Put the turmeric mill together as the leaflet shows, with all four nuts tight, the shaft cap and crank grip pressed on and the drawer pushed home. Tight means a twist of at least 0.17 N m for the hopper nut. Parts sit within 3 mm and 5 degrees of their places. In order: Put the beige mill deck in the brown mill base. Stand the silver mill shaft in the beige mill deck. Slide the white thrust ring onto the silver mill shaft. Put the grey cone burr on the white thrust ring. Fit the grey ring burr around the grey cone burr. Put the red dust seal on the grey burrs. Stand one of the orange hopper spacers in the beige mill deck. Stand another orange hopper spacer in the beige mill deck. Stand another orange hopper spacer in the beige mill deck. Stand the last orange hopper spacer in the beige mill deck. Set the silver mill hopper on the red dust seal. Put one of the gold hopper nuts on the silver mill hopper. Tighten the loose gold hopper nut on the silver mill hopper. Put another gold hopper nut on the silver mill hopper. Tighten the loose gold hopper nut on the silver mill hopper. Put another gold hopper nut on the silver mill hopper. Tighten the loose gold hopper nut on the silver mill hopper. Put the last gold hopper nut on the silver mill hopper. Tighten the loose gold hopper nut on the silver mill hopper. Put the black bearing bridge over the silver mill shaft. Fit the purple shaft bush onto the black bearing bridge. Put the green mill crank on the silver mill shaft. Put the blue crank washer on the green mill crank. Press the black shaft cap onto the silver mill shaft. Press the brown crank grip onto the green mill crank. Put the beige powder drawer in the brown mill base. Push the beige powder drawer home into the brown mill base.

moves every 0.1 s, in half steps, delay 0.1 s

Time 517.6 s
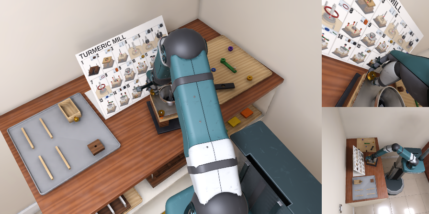C551 R489730459500600500476500597002t504534624i527559626m507543570e512608379

Rt513510496
Rt513511496i494487494
Rt513512495i495487494
Rt512514495i495486494
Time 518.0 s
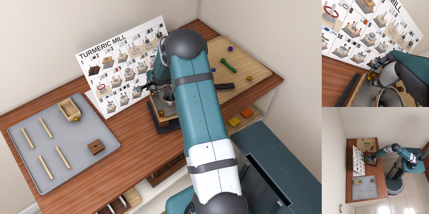C551 R489730459500600500476500597006t508532624i522561626m507543570e512608379

Rt511515495
Rt505498500i497501500
Rt503496500i499503500
Rt502494500i499505500
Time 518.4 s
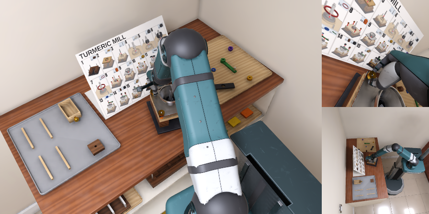C551 R489731459501600500476500597010t513529624i516564626m507543570e512608379

Rt499496500i502503500
Rt492499500i507501500
Rt487504500i512496500
Rt486507500i513493500
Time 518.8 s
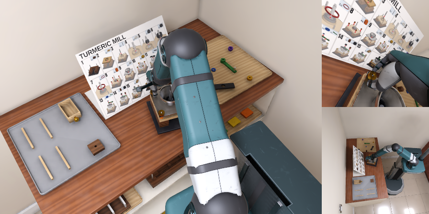C551 R489730458501600500476500597015t510525624i520567626m507543570e512608379

Rt492509500i509492500
Rt501511499i501490498
Rt509514498i494486496
Rt512514498i492485495
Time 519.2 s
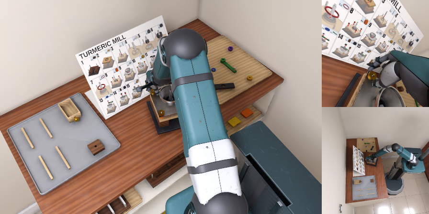C551 R489730458501600500476500597001t501535624i530557625m507543570e512608379

Rt512508499i493489496
Rt512508499
Rt513508498i494489495
Rt513510497i494489495
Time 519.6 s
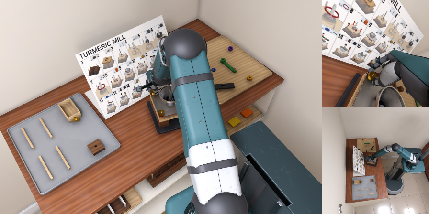C551 R489730458500600500476500597002t504534624i527558626m507543570e512608379

Rt513511496i494488494
Ri493488495
Rt512514495
Ri496486495
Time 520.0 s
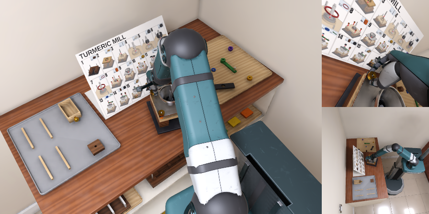C551 R489730458501600500476500597007t510530624i520562626m507543570e512608379

hold
Rt502498500i498502500
Rt500495500i499505500
Rt499495500i500505500
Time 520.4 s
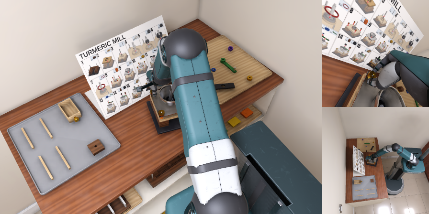C551 R489731458501600500476500597010t515528624i516564626m507543570e512608379

Rt494497500i505502500
Rt489502500i511498500
Rt486506500i514494500
Rt489508499i511493499
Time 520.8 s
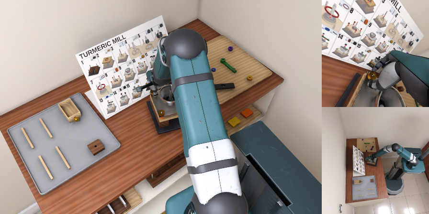C551 R489730458501600500476500597014t507526625i523566626m507543570e512608379

Rt497510500i503491499
Rt506513499i496488497
Rt511515498i492485495
Rt513509499i493488496
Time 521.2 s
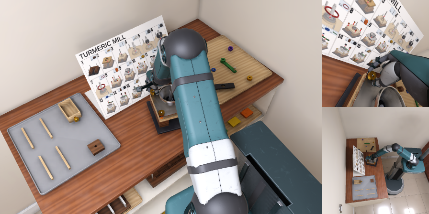C551 R489730458501600500476500597000t501535624i529558625m507543570e512608379

hold
Rt513508498
Rt513509497i494488495
Rt513510496i493488494
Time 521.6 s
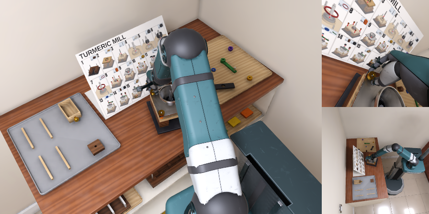C551 R489730459500600500476500597002t504534624i527559626m507543570e512608379

Rt513511496i493487494
Rt513513496
Ri496486495
Rt511515495
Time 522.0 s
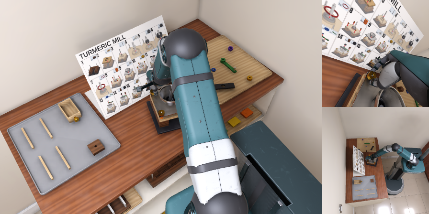C551 R489731459500600500476500597007t510531624i520562626m507543570e512608379

Rt504498500i496501500
Rt503495500i499504500
Rt502494500i500505500
Rt498496500i503503500
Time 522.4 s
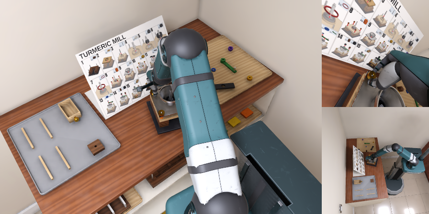C551 R489730458501600500476500597012t514527624i515565626m507543570e512608379

Rt492500500i509500500
Rt486505500i513496500
Rt486508500i513493500
Rt493509499i507492499
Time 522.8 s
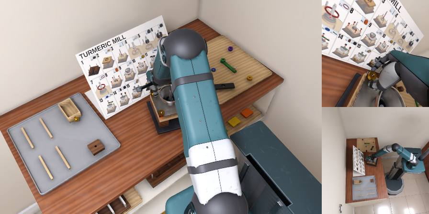C551 R489730458501600500476500597012t504527625i526565626m507543570e512608379

Rt503511499i499489498
Rt511514498i493485496
Rt512514498i492485495
Rt512508499i493489496
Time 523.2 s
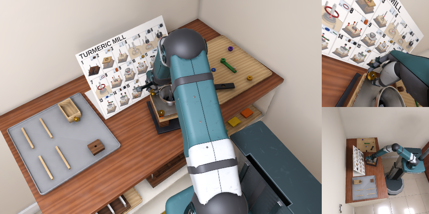C551 R489730458501600500476500597000t502536624i529557625m507543570e512608379

hold
Rt513509498i494489495
Rt513510497i494489495
Rt513511496i494488494
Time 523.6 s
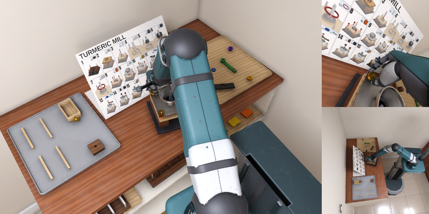C551 R489730458500600500476500597003t505533625i526559626m507543570e512608379

Rt513513495i494487494
Ri495486494
Rt510515495
Ri499485495
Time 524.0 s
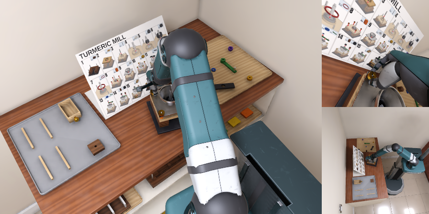C551 R489731458501600500476500597008t513530624i518562626m507543570e512608379

Rt501497500i498503500
Rt500495500i499505500
Rt498495500i501505500
Rt493498500i506502500
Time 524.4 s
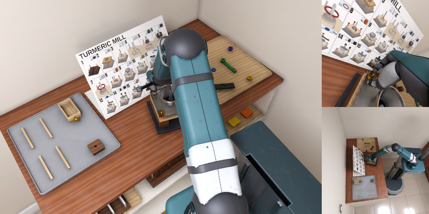C551 R489731458501600500476500597013t515526624i515566625m507543570e512608379

Rt488502500i512498500
Rt486507500i514494500
Rt490508500i510492500
Rt499510499i502490499
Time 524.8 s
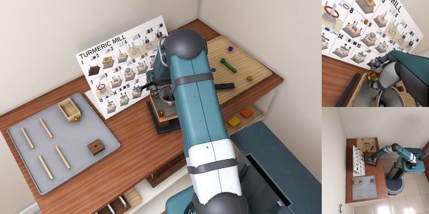C551 R489730458501600500476500597010t502528625i528564626m507543570e512608379

Rt508513499i495486497
Rt512515498i492485495
Rt513509499i493488496
hold
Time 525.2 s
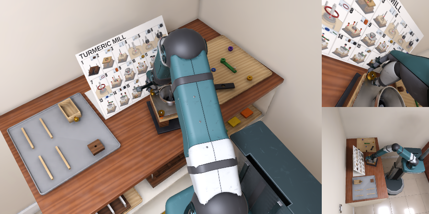C551 R489730458501600500476500597000t502535624i529557626m507543570e512608379

Rt513509498i494489495
Rt512510497i493488495
Rt512511496i493488494
Rt512512495i493487494
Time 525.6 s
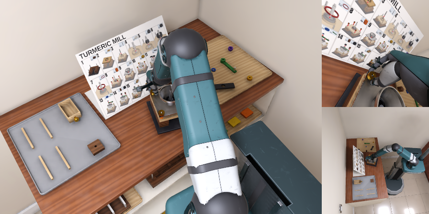C551 R489730458501600500476500597004t506532625i525560626m507543570e512608379

Rt512514495
Ri496486495
Rt508516495
Rt501498500i498501500
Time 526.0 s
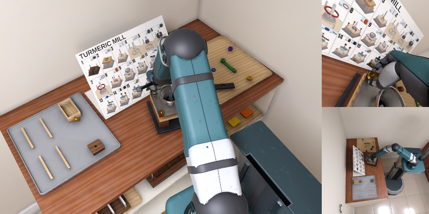C551 R489731458501600500476500597008t515530625i516563626m507543570e512608379

Rt499495500i500504500
Ri501505500
Rt495497499i504503499
Rt490501500i510499500
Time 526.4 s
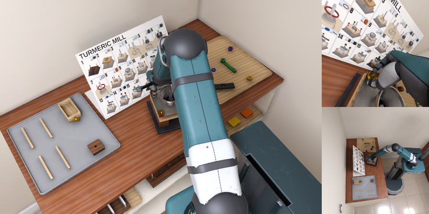C551 R489730458501600500476500597014t515526625i516567626m507543570e512608379

Rt486505500i513495500
Rt487507500i512493500
Rt495509499i505492499
Rt504512499i497488498
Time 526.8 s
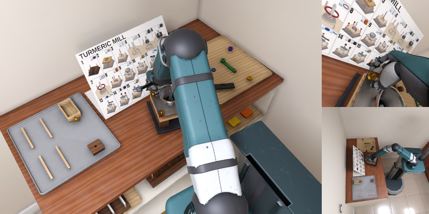C551 R489730458501600500476500597008t500530624i530562626m507543570e512608379

Rt511515498i492485496
Rt513509499i493488496
hold
Rt513509498
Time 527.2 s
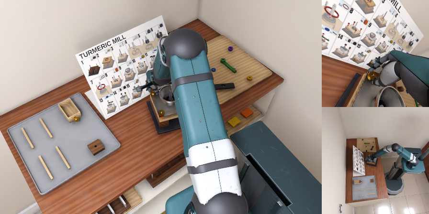C551 R489730458500600500476500597001t503535624i527558626m507543570e512608379

Ri494489495
Rt513511497
Rt513511496i493488494
Rt513513495
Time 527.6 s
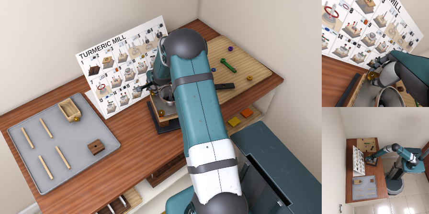C551 R489730458500600500476500597005t506532624i524560626m507543570e512608379

Rt512514495i495486494
Rt511515495i497485495
Rt504499500i496501500
Rt502497500i498503500
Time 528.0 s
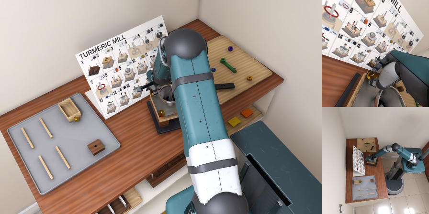C551 R489731458501600500476500597008t513530624i516563625m507543570e512608379

Rt501495500i500505500
Rt499496500i503503500
R500500500t493499500i508501500
Rt487503500i512496500
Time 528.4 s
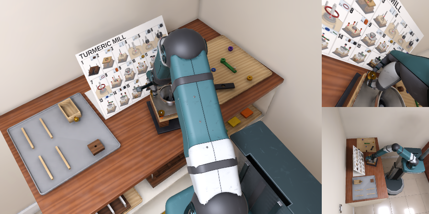C551 R489731458501600500476500597015t514525624i517567626m507543570e512608379

Rt486507500i513493500
Rt491508500i508492500
Rt501511499i501490498
Rt509514498i494486496
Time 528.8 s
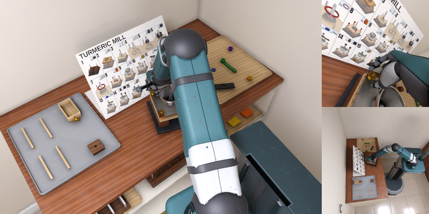C551 R489731458501600500476500597006t499531624i530560626m507543570e512608379

Rt512515498i492485495
Rt512508499i493489496
Rt512508499
Rt513509498i494489495
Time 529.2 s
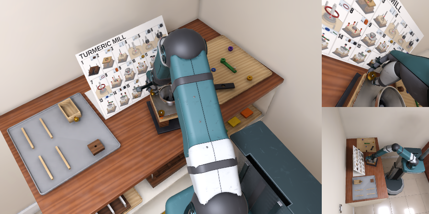C551 R489730458500600500476500597001t503535624i527558626m507543570e512608379

Rt512510497i494489495
Rt513511496
Rt512513495i494487494
Rt511514495
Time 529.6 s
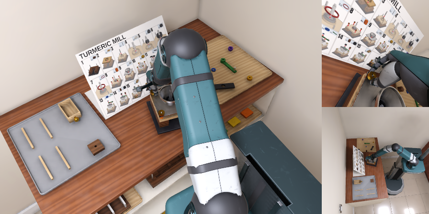C551 R489731458501600500476500597006t508531624i523561626m507543570e512608379

Rt510515495i496486495
hold
Rt502498500i498502500
Rt500495500i499505500
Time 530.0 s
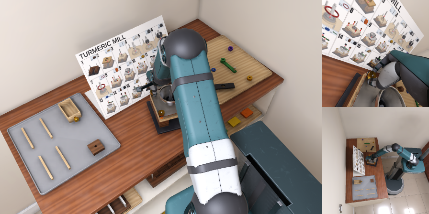C551 R489731458501600500476500597008t515530624i515563626m507543570e512608379

Ri501505500
Rt494497500i505502500
Rt489502500i511498500
Rt485506500i513494500
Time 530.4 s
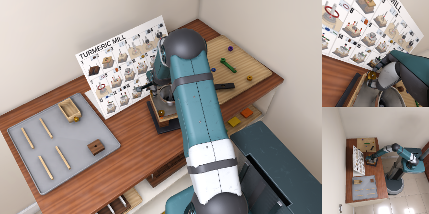C551 R489731458501600500476500597015t512525624i518567626m507543570e512608379

Rt489508499i511492499
Rt497509499i504491499
Rt506513499i496488497
Rt511515498i492485496
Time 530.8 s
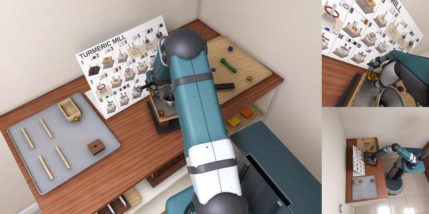C551 R489731458501600500476500597003t500533624i530558625m507543570e512608379

Rt513509499i493488496
Ri494489496
Rt513508498i494489495
Rt513509498i494488495
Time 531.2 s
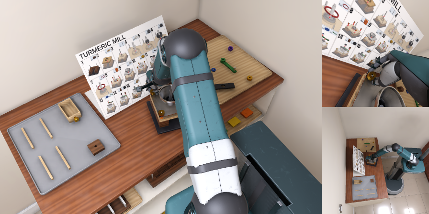C551 R489730459500600500476500597001t503534624i527558626m507543570e512608379

Rt513510497i494488495
Rt513512496i494487494
Rt512513495i494487494
Rt511514495
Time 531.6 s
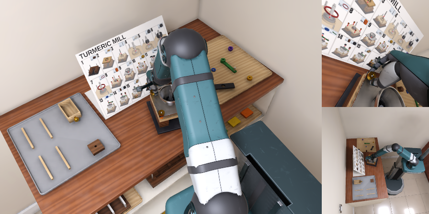C551 R489730459500600500476500597007t509531624i521562626m507543570e512608379

Rt509515495i498485495
Rt502499500i498501500
Rt501496500i499504500
Rt500495500i500505500
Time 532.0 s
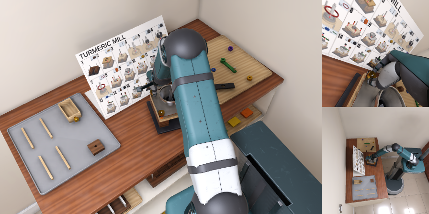C551 R489731458501600500476500597010t515529624i515564626m507543570e512608379

Rt497496500i503503500
Rt491500500i509500500
Rt486504500i513495500
Rt486507500i513493500
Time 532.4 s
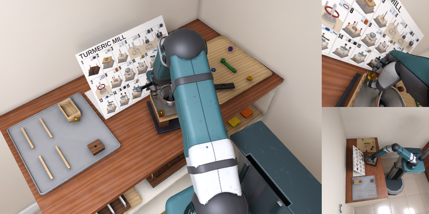C551 R489731458501600500476500597015t510525624i521567626m507543570e512608379

Rt493508499i506492499
Rt503512499i499489498
Rt510515498i493485496
Rt511514498i492485495
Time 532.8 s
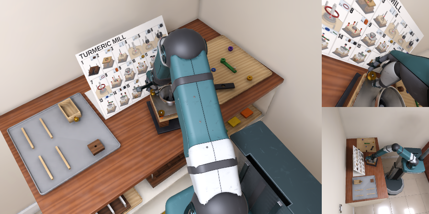C551 R489731458501600500476500597001t501535624i529557625m507543570e512608379

Rt512508499i493489496
hold
Rt513509498i494489495
Rt513510497i494489495
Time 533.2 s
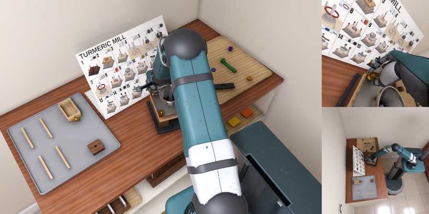C551 R489730458500600500476500597002t504534624i526558626m507543570e512608379

Rt513512496i494488494
Rt513513495i495487494
Rt512514495i495486495
Rt511515495
